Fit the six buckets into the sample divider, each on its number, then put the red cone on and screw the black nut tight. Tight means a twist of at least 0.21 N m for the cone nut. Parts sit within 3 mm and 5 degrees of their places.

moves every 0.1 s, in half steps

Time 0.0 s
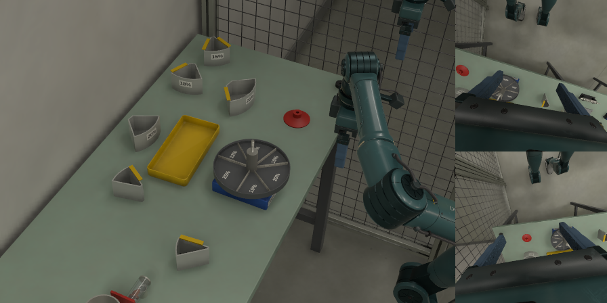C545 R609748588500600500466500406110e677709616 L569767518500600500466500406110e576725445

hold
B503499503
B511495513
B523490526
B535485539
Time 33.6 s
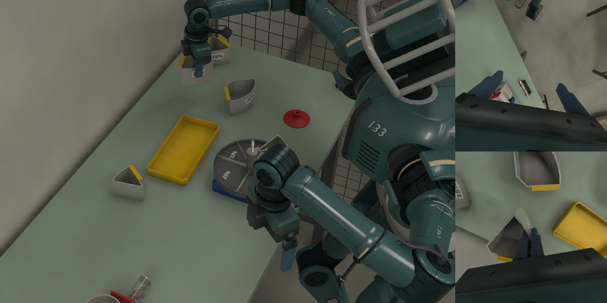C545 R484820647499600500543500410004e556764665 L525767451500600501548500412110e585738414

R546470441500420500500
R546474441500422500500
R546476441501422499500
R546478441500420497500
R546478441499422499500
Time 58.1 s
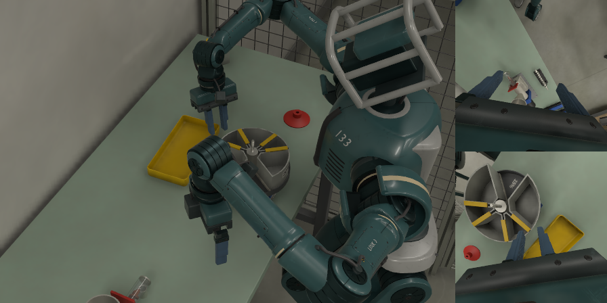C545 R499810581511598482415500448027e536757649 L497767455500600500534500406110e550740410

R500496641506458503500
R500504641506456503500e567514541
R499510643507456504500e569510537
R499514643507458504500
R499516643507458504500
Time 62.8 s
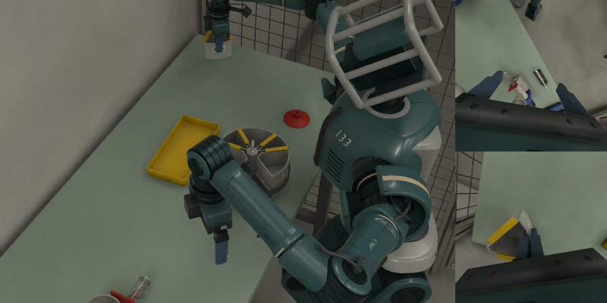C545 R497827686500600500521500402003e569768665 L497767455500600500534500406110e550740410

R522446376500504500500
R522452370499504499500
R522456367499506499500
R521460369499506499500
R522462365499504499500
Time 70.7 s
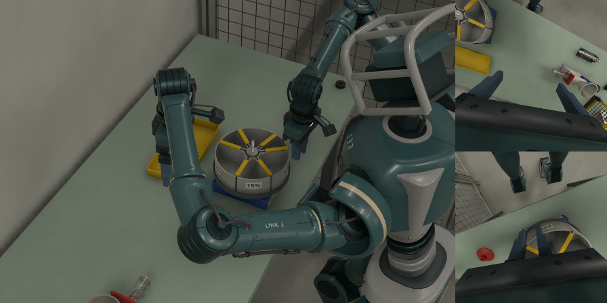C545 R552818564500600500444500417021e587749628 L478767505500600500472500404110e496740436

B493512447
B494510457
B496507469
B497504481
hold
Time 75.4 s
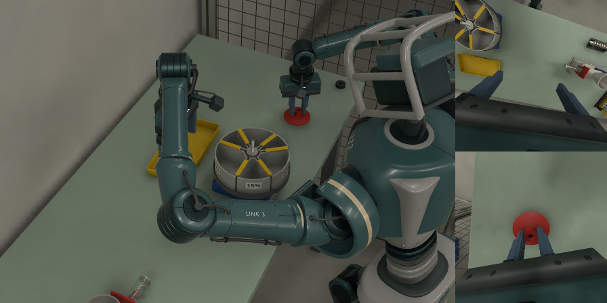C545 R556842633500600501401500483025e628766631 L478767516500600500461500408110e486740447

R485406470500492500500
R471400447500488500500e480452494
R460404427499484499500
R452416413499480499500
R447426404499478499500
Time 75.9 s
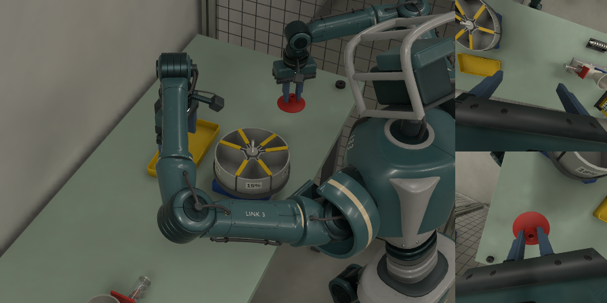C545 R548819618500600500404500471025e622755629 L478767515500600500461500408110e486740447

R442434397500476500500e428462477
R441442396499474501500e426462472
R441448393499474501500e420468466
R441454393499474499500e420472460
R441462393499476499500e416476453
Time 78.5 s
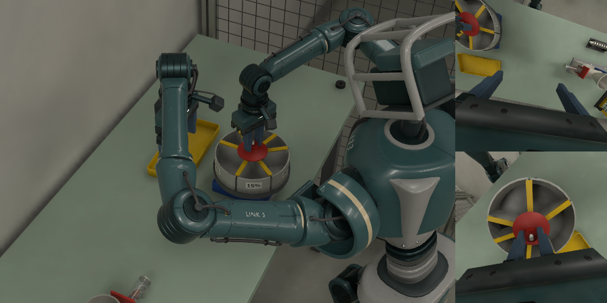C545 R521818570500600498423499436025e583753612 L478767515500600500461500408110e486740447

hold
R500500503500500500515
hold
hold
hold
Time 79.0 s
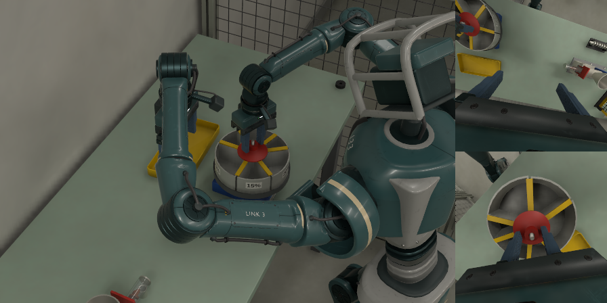C545 R521818570500600498423499436040e583753612 L478767515500600500461500408110e486740447

hold
hold
R500478500
R501454501
R508436511501498501500e516464502
R519436526500496500510e530462510
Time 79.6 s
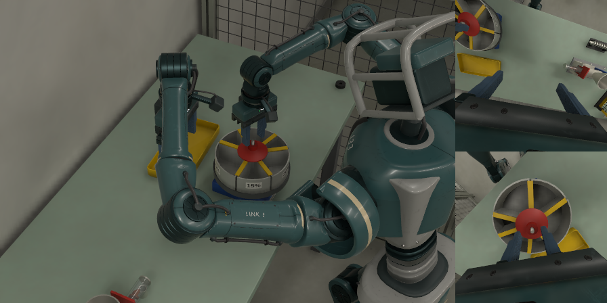C545 R522810571500600498423499436040e585749612 L478767515500600500461500408110e486740447

R541454557500492500500
R562480585500486500500
R577504606501484499500
R580518612501484499500
R581528613500484497500e607522544
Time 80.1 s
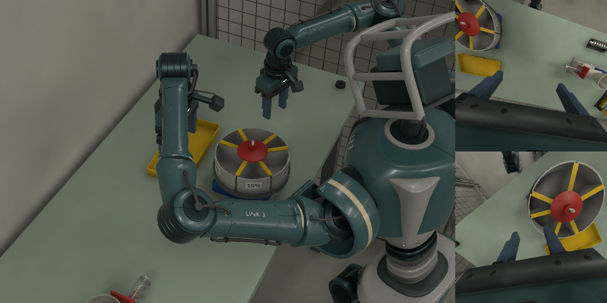C545 R537805592500600499431499427050e606749624 L478767515500600500461500408110e486740447

R581534613500484497500e610524536
R581538610500484500500e606526526
R581542610501482499500
R580542612501482499500
R580544612501484499500
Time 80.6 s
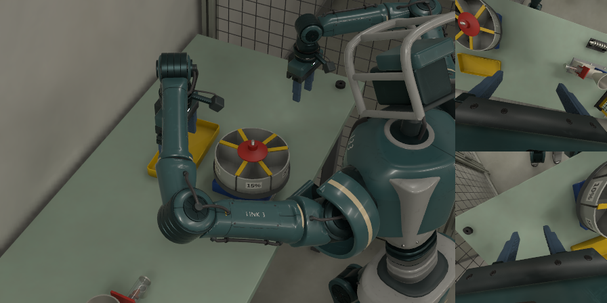C545 R558815622500600499443500418050e632757630 L478767515500600500461500408110e486740447

R580546609500484500500
R579546607500484500500e569524494
R579548607501484499500e557520493
R579550607503484500500e550516491
R577554606503484500500
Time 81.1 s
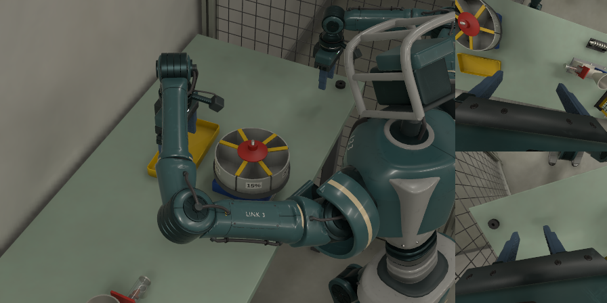C545 R578828650501600499455499410050e650764629 L478767515500600500461500408110e486740447

R573554602501484501500
R562552585500486500500
R548548567501490499500
R529540544501494499500
R514532523
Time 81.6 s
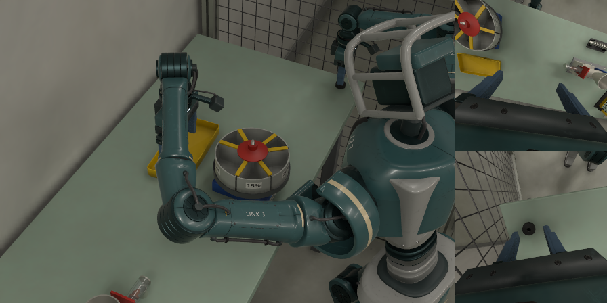C545 R593840670501600500465500406050e653769629 L478767515500600500461500408110e486740447

R506518509501498501500
hold
R500500500
hold
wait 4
R497500500
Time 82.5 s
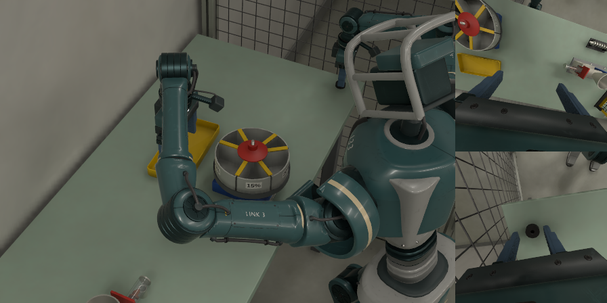C545 R594843671500600500466500406050e653769629 L478767515500600500461500408110e486740447

hold
R500500500
hold
R499504501
R493510501
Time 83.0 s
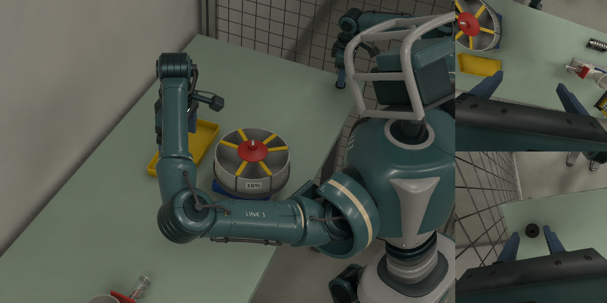C545 R593843671500600500466500406050e652769629 L478767515500600500461500408110e486740447

R493516501500502500500
R496520501
R497524500
R497526500
R500522500
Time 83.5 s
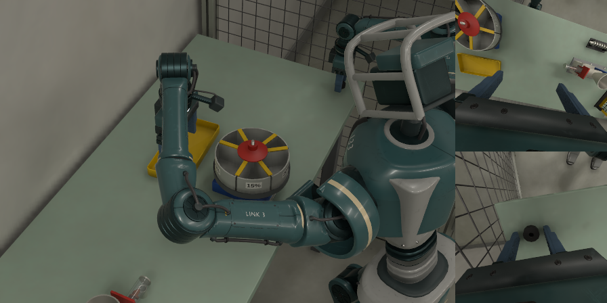C545 R592849672500600500465500406050e650771629 L478767515500600500461500408110e486740447

hold
hold
R500500500500500500460
R500500500500500500460
R500500500500500500460
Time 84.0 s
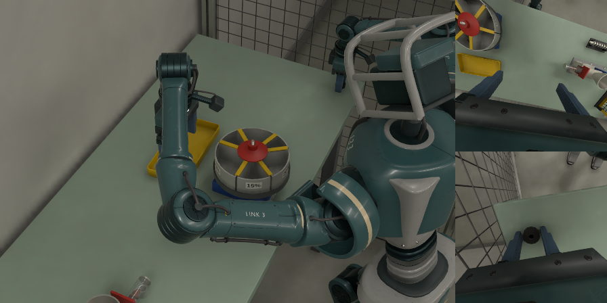C545 R592850672500600500465500406037e650772629 L478767515500600500461500408110e486740447

R500500500500500500463
hold
hold
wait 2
R500478500
R497456497500496500500
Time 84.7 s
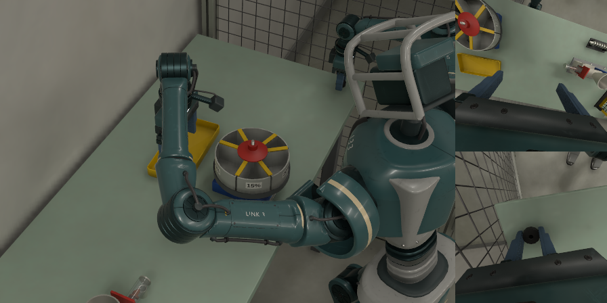C545 R592847672500600500465500406030e650772629 L478767516500600500461500408110e486740447

R485436481500482500500e509472497 Le500500500
R471430461500466500500
R457430441499448499500
R449438427499436499500
R441446418499428499500
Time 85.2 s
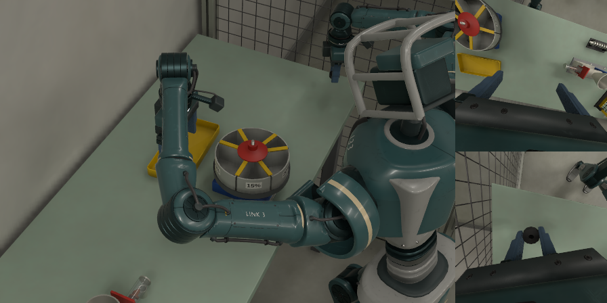C545 R583830658500600500506500400030e651766629 L478767515500600500461500408110e486740447

R441454415500424500500
R441460415500424500500e472482505
R439464414500424500500e459478506
R436466414499424499500
R436468414497424500500
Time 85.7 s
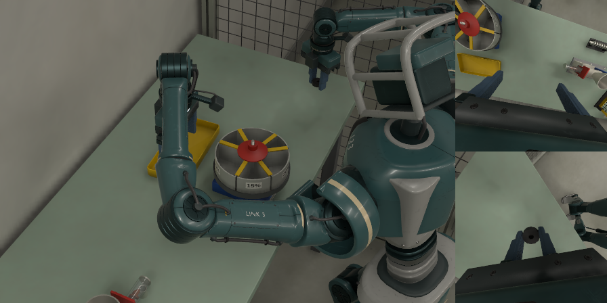C545 R567820636501600501568500427030e643761630 L478767515500600500461500408110e486740447

R438468415497424500500
R438470413499422501500
R437472411500422500500e431476497
R438474413500422500500
R439474414500424500500
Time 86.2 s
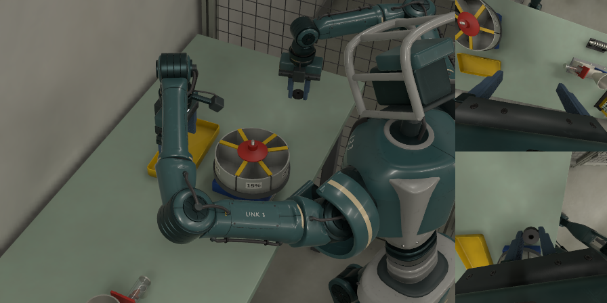C545 R551813613500600501599500488030e626756630 L478767515500600500461500408110e486740447

R437474411499422501500
R437476411499422501500
R438478413500422500500e418484476
R439480414500424500500e414484469
R438480413500424500500e414488463
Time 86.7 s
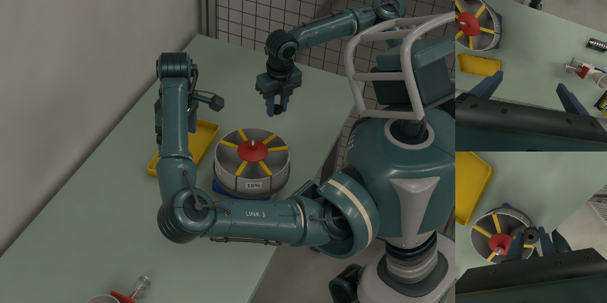C545 R537808592500600501587500550030e604753625 L478767515500600500461500408110e486740447

R439484414499424501500e416496459
R441490418499426501500e422500456
R450496428499436501500e431502458
R461504443500450500500e450502465
R472510463500466500500e466508477
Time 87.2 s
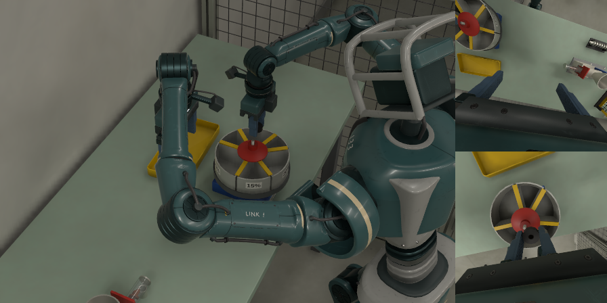C545 R523805573500600500543500590030e586752614 L478767515500600500461500408110e486740447

R485516479500480500500e478512485
R493512490e493508496
R497504497499498501500
hold
hold
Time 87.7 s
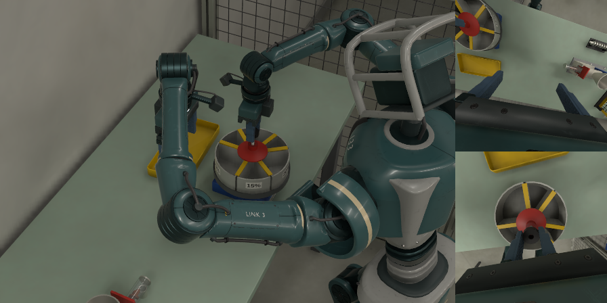C545 R521807570499600500535500594030e583754612 L478767515500600500461500408110e486740447

R501510499
R503518497
R501522499
R500520500
R500518500
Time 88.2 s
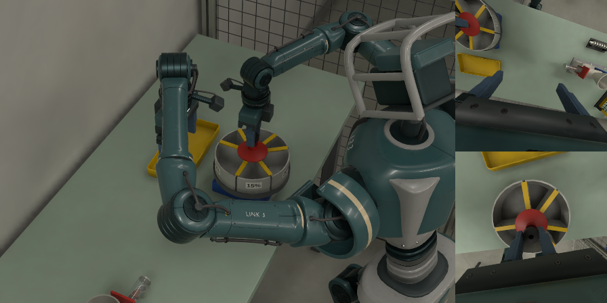C545 R521812569499600500535501594030e583756612 L478767515500600500461500408110e486740447

R500514500
R500508500
hold
hold
R500502500500546500500
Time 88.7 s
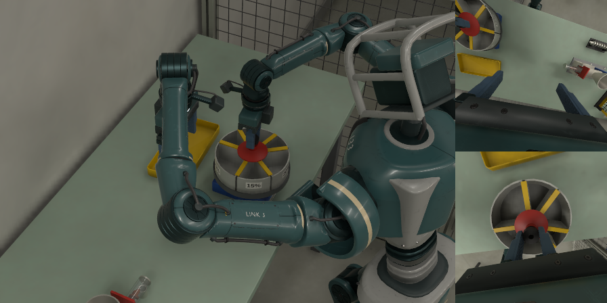C545 R521813569499600500537501593030e583757613 L478767515500600500461500408110e486740447

R501502501501592501500e500486497
R501502501501614501500
R501502501500614500500
R501502501500614500500e499486496
R501502501500618500500
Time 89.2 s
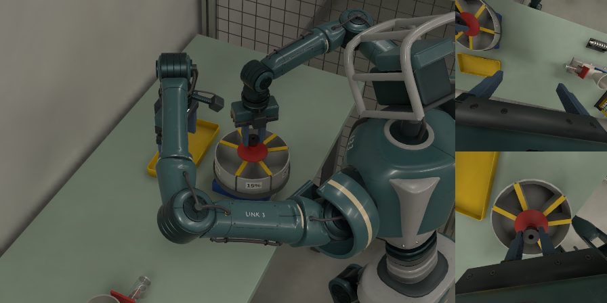C545 R521813569499600501598501518030e583754612 L478767515500600500461500408110e486740447

R503502500500616500500
R503502500500616500500e499488496
R503502500500616500500
R503502500500616500500e501482496
R503502500500618500500
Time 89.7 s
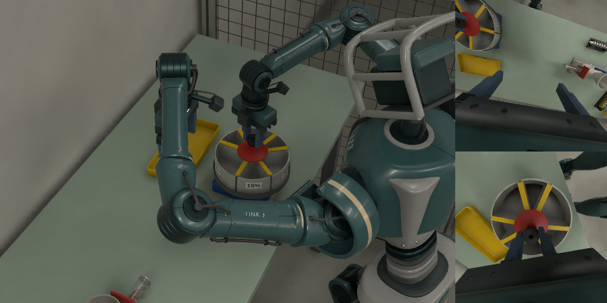C545 R521813569500600501566500425030e583751611 L478767515500600500461500408110e486740447

R503502500500616500500
R503502500501616501500e501484496
R504502499501616501500
R504502499501616501500e503478494
R504502499500616500500
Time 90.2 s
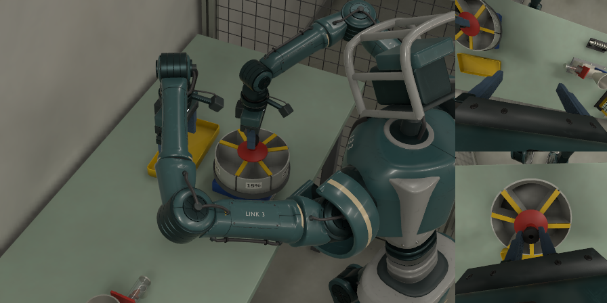C545 R521813569500600500468500405030e583747610 L478767516500600500461500408110e486740447

R503502497500616500500e502476490
R501500499500614500500
R501500499500616500500
R501500499500616500500e500476489
R501500499500614500500
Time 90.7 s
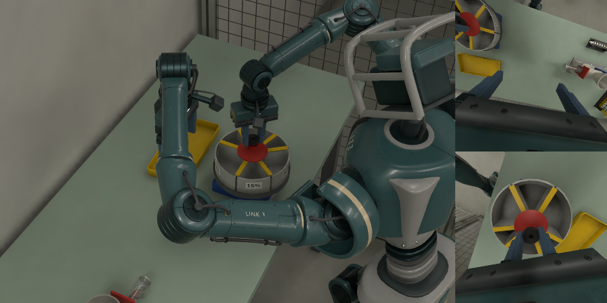C545 R521814569500600500405500469030e584741607 L478767515500600500461500408110e486740447

R501500499500616500500
R501500499500616500500e502472484
R501500499501610501500
R500500497501568501500
R500500497500526500500
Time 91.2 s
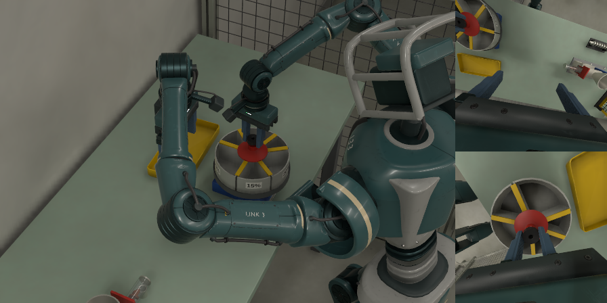C545 R521814569500600500418500558030e584735604 L478767515500600500461500408110e486740447

hold
hold
R501500499499500501510
hold
R500500500
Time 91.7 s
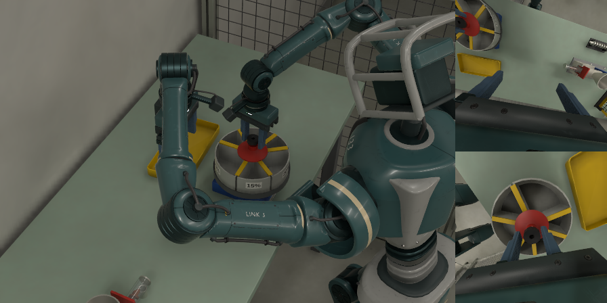C545 R522814569500600499419500559040e584735604 L478767515500600500461500408110e486740447

hold
R499500501500492500500
R499500501500454500500
R500500500500414500500e498516510
R500500500501392499500
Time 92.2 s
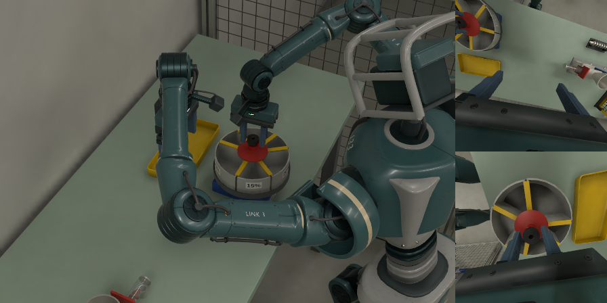C545 R521814569500600499402500521040e584737605 L478767516500600500461500408110e486740447

R500500500501386499500
R500502500500388500500e500522511
R500500500500388500500
R500500500500388500500
R500500500500386497500
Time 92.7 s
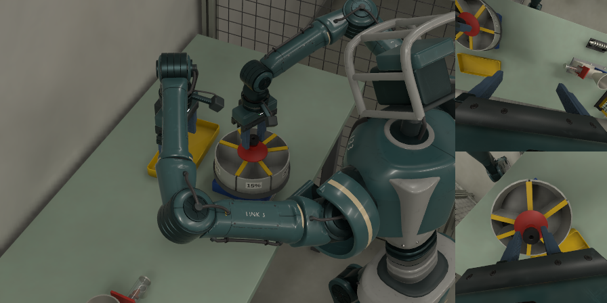C545 R521814569500600500430500429040e583743608 L478767515500600500461500408110e486740447

R500500500501388499500e498518507
R500500500500388500500
R501500499500386500500e500514506
R500502500499386499500
R500500500501388499500
